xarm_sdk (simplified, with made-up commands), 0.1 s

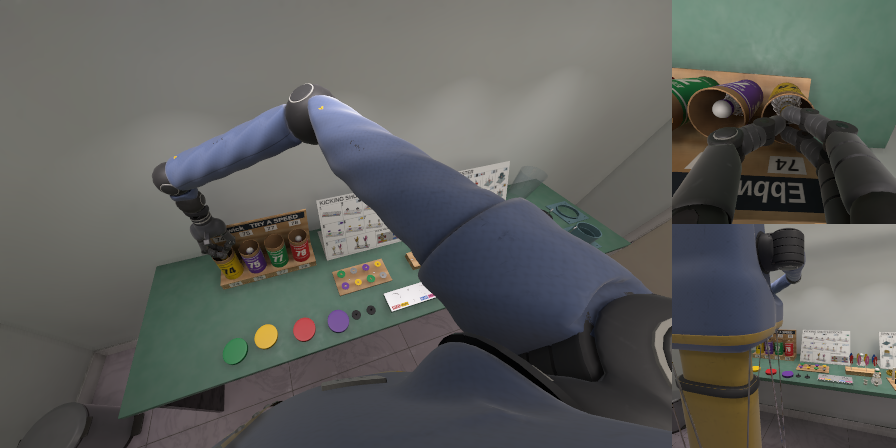R 754 251 202, 0 1 -100, -1 100 1, 0, tips 0 -9 176, 15 8 178, -15 6 178. Base. Camera 134 -24 934, 63 -20 -75, -30 -95 0
arm.set_servo_cartesian([753.7, 250.5, 202.0, 179.6, 0.1, -179.6])
arm.set_gripper_position(0)
arm.move_thumb(0.0, -9.4, 175.8)
arm.move_index(15.2, 7.6, 177.6)
arm.move_middle(-15.2, 6.3, 177.7)
base.move(0.0, 0.0, 0.0)

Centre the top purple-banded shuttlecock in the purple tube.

arm.set_servo_cartesian([753.9, 250.3, 211.9, 179.6, 0.0, -179.6])
arm.set_gripper_position(180)
arm.move_thumb(0.0, -31.4, 176.8)
arm.move_index(15.2, 30.6, 178.6)
arm.move_middle(-15.2, 32.3, 178.7)
base.move(0.0, 0.1, 0.0)
